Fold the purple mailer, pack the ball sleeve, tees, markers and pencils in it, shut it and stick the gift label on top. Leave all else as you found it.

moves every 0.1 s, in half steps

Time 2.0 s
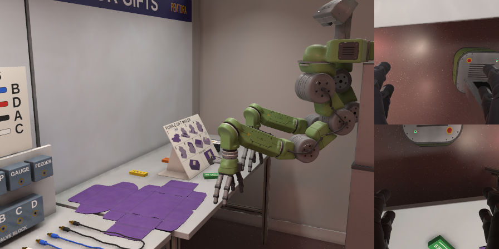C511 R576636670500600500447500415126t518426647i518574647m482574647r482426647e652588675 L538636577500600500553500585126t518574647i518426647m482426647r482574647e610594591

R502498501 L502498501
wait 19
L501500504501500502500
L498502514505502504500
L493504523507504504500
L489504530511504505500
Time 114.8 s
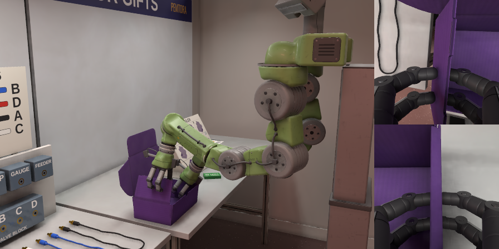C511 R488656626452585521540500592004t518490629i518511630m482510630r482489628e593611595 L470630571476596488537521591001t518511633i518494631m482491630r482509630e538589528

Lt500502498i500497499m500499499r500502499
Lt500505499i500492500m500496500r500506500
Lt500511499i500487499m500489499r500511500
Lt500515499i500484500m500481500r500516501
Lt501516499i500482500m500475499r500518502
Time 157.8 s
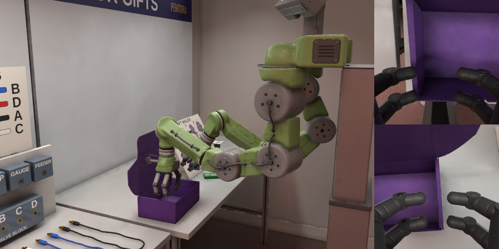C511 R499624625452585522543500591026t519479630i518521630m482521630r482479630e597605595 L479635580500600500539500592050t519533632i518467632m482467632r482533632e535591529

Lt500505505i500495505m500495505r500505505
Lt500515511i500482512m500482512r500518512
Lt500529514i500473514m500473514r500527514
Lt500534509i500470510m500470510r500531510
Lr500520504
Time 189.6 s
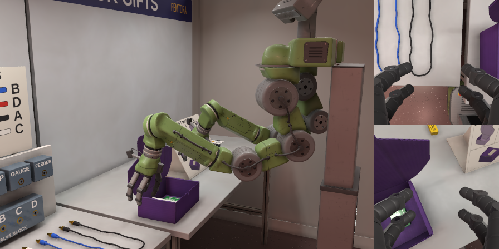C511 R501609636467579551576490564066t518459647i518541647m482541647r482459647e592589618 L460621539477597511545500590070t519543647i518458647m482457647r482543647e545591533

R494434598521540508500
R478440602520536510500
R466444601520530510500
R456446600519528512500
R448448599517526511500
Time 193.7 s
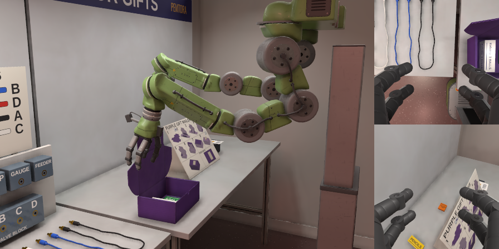C511 R466545700492547588600500509066t518459647i518541647m482541647r482459647e545535633 L460590538476597511544500590070t519543647i518458647m482457647r482543647e547560533

B501484532
B502480542
B503476551
B504472559
B504468565
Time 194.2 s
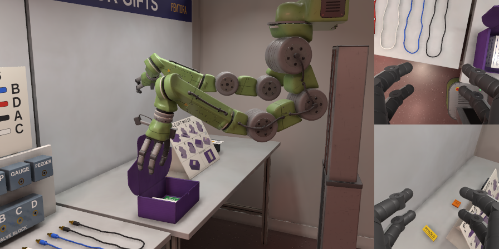C511 R452545688479547586597500524066t518459647i518541647m482541647r482459647e539535633 L470590526475597507530500595070t519543647i518458647m482457647r482543647e557560534

B505466571
B505463576
B505462580
B505461581
B506461582
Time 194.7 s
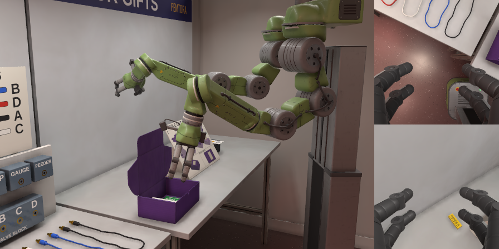C511 R428545656454547575585500552066t518459647i518541647m482541647r482459647e529535630 L494590508474597500500500600070t519543647i518458647m482457647r482543647e574560541

L502498501 B506461582
B506462580
B505463577
B505465573
B504468567
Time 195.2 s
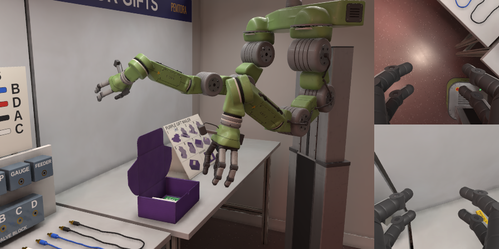C511 R415545620434547559567500574066t518459647i518541647m482541647r482459647e519535625 L521590497475597492471500596070t519543647i518458647m482457647r482543647e588560551

B504472560
B503475552
B502479543
B502484534
B501489524
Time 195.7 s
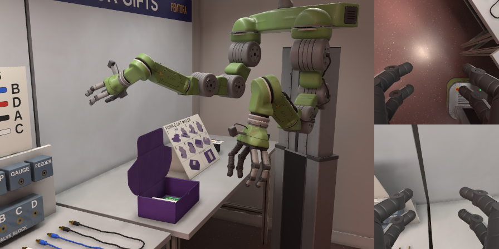C511 R413545597425547546553500585066t518459647i518541647m482541647r482459647e514535620 L539589495477597488455501589070t519543647i518458647m482457647r482543647e595560560

B501493514
hold
R504496501
hold
hold
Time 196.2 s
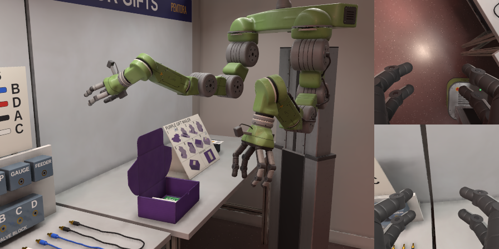C511 R413545593424547544550500586066t518459647i518541647m482541647r482459647e514535619 L542590494477597487452500588070t519543647i518458647m482457647r482543647e596560561

hold
hold
hold
hold
hold
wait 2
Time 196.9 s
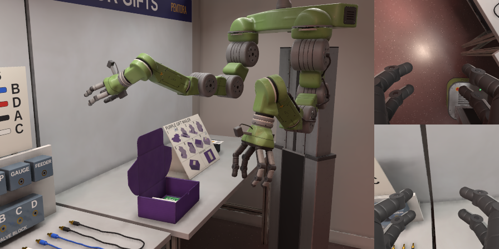C511 R413545593424547544550500586066t518459647i518541647m482541647r482459647e514535619 L542590494477597487452500588070t519543647i518458647m482457647r482543647e596559561

R513506539497500495500
R527514579493500488500
R535522608491498483500
R537522622491498481500
R540524625491500481500
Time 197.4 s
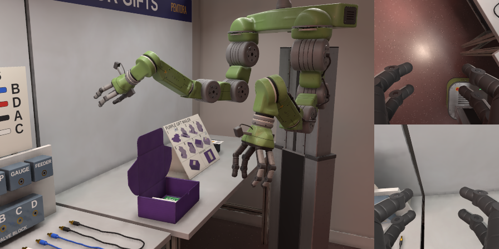C511 R419549613428557540549500587066t518459647i518541647m482541647r482459647e519543633 L542590494477597487452500588070t519543647i518458647m482457647r482543647e596559561

R541524623492500479500
R540524620492500479500
R538524620492500479500
R540526620492500479500
R541526623490500478500
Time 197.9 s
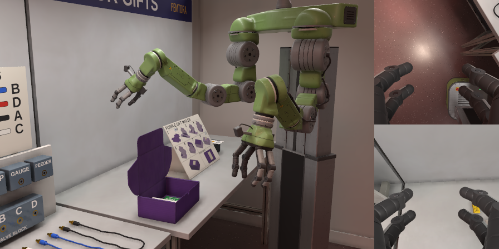C511 R429556644439572534547498588066t518459647i518541647m482541647r482459647e527549651 L542590494477597487452500588070t519543647i518458647m482457647r482543647e596559561

R541524623490500478500e516516553 Le498498499
R541524623492500479500e509520547 Le500496500
R539526622492500479500e507516546 Le500496500
R537524622489500480500e510502545
R540524620489500480500e507498546
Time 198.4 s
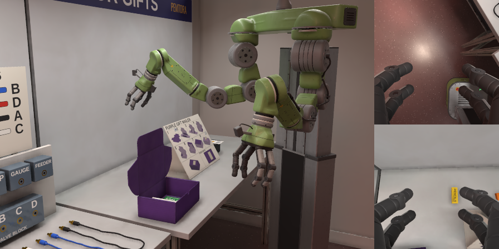C511 R438563676453585526546498589066t518459647i518541647m482541647r482459647e531553664 L542590495477597487452500588070t519543647i518458647m482457647r482543647e596559562

R541524621491500481500e498502543 Le500498500
R540526620491498481500e493498544
R540524620491498481500e495486546 Le497506497
R540522620491498481500e490480547
R540524618491498481500
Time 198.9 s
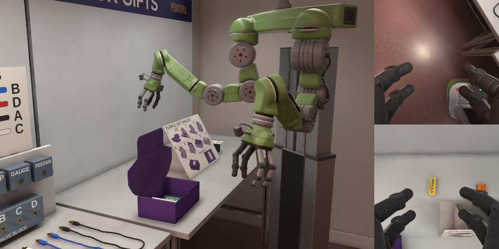C511 R448570708469593517543498590066t518459647i518541647m482541647r482459647e530551677 L542590495477597487452500588070t519543647i518458647m482457647r482543647e596559561

R538524618491498481500
R540524618491500481500
R540522620491500481500
R540524618491498483500
R540524618491498483500
